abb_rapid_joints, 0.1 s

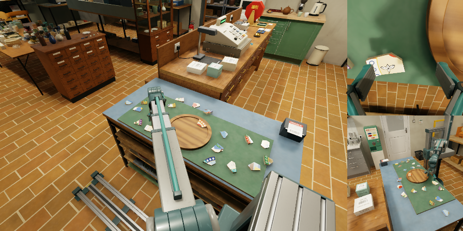R joints 43 91 79 86 0 -90 37, 510 -423 873, 0 0 -100, -98 -19 0, 92. Torso joints 605. Base. Camera 4 103 1601, 43 -60 -68, -81 -59 0
MoveAbsJ [42.5,90.5,79.1,85.9,-0.2,-90.5,36.7], vmax, fine, tool0;
g_MoveTo 92.1;
Set_torso [605.0];
Set_base [0.0,0.0,0.0];

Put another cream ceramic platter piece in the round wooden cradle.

MoveAbsJ [38.6,89.2,82.4,89.1,-0.2,-89.1,32.0], vmax, fine, tool0;
